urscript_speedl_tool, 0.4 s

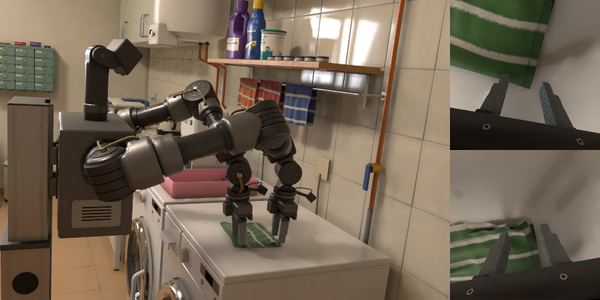R 206 490 1290, -3 100 4, 30 4 -95, 44. L 83 489 1252, 10 99 8, 30 5 -95, 44. Base. Camera 1375, 2 18 98, 100 -8 0

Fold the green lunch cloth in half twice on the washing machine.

speedl(in_tool([-0.002, 0.000, 0.021, 0.00, 0.00, 0.00]), a=5) # right
rq_move(154) # right
speedl(in_tool([-0.001, -0.002, 0.021, 0.00, 0.00, 0.00]), a=5) # left
rq_move(152) # left
set_base([0.000, 0.000, 0.000])
